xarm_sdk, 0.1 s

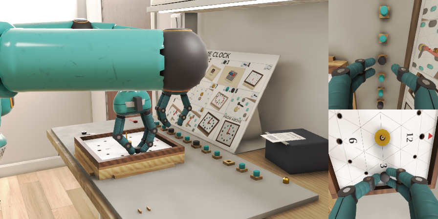R 436 -79 59, 7 0 -100, 100 -1 7, 9, tips 0 -13 145, 12 13 146, -12 13 146. L 646 110 55, -7 0 -100, 100 -1 -7, 30, tips 0 24 146, 12 -23 146, -12 -23 146. Base. Camera 121 -825 337, 45 86 -22, 88 -47 -1
right.set_servo_cartesian([436.4, -79.4, 59.5, 176.1, -0.2, 89.5])
right.set_gripper_position(59)
right.move_thumb(0.0, -12.9, 144.6)
right.move_index(11.5, 13.4, 146.3)
right.move_middle(-11.5, 12.6, 146.0)
left.set_servo_cartesian([645.8, 110.1, 54.8, -175.8, 0.1, 89.5])
left.set_gripper_position(206)
left.move_thumb(0.0, 24.4, 145.7)
left.move_index(11.5, -23.1, 146.2)
left.move_middle(-11.5, -23.3, 146.5)
base.move(0.0, 0.0, 0.0)

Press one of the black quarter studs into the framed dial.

right.set_servo_cartesian([438.3, -79.2, 59.0, 176.0, -0.3, 89.5])
right.set_gripper_position(0)
right.move_thumb(0.0, -6.9, 142.4)
right.move_index(11.5, 6.8, 144.1)
right.move_middle(-11.5, 8.1, 143.8)
left.set_servo_cartesian([646.2, 110.1, 54.6, -175.8, 0.1, 89.5])
left.set_gripper_position(207)
left.move_thumb(0.0, 24.2, 145.6)
left.move_index(11.5, -23.5, 146.3)
left.move_middle(-11.5, -23.3, 146.1)
base.move(0.0, 0.1, 0.0)
